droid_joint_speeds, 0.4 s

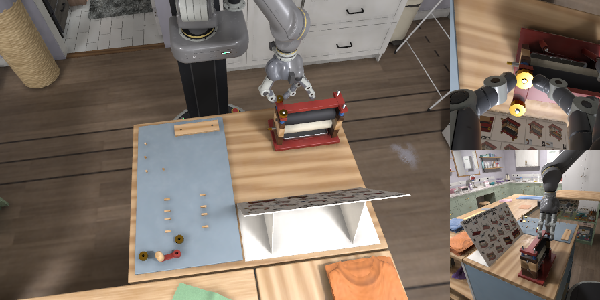R joints 8 14 46 120 -29 59 -69, 423 239 202, 0 0 -100, -15 99 0, 20, tips 0 -24 175, 30 99 174, 0 20 177, -30 101 174. Torso joints 806. Base. Camera 1158 -5 1055, -54 4 -84, 13 99 -4

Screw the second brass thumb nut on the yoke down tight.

[-0.29, -0.06, -0.34, 0.00, 0.14, -0.04, 1.83, 0.96, 0.000, 0.000, 0.000, 0.000, -0.007, 0.003, 0.000, 0.000, 0.000, 0.000, -0.007, 0.001, 0.000, 0.000, 0.000, 0.000]
